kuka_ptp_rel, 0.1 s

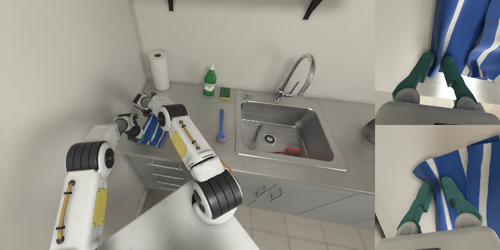R joints 9 78 20 46 -51 46 -111, 675 -248 926, 30 -30 -90, -70 -71 0, 11. L joints -29 67 0 62 4 41 -21, 547 -105 926, 13 -12 -98, -74 -67 -1, 13. Torso joints 762. Camera 6 -45 1658, 50 -35 -79, -57 -82 0

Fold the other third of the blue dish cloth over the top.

R: PTP_REL {A1 0.13, A2 -0.15, A3 -0.10, A4 0.37, A5 -0.05, A6 -0.06, A7 0.03}
R: GRIP(8.3)
L: PTP_REL {A1 -0.06, A2 0.03, A3 -0.02, A4 0.01, A5 -0.01, A6 0.00, A7 0.06}
L: GRIP(9.5)
